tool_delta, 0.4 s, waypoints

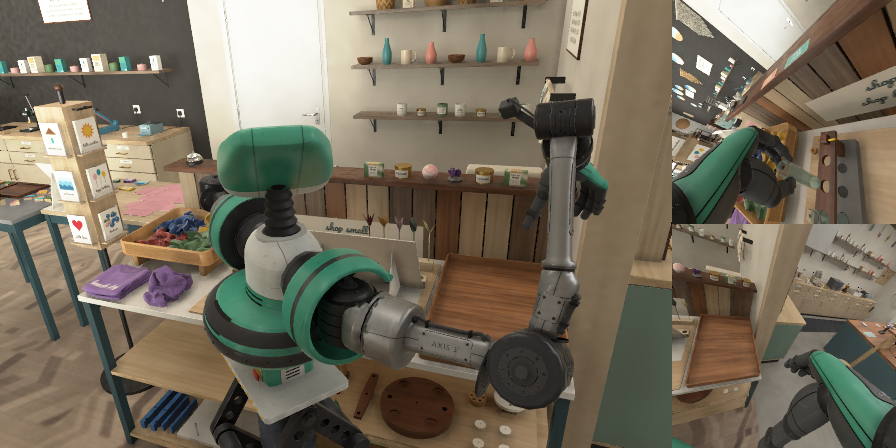R 350 319 732, -14 97 22, 85 1 53, 96, tips 15 -12 123, 21 106 124, 4 106 125, -13 107 122, -28 104 102. L -265 633 1691, -23 97 8, 27 15 -95, 16, tips 14 -32 124, 24 -64 125, 6 -62 125, -10 -43 56, -22 -42 51. Base. Camera 924, -2 40 92, 100 5 0

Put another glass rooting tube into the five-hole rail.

R500500500t500500500i500500500m500500500r500500500 L500503534504497503485t503480493i498511496m500507497r500500500l500500500 B500500500
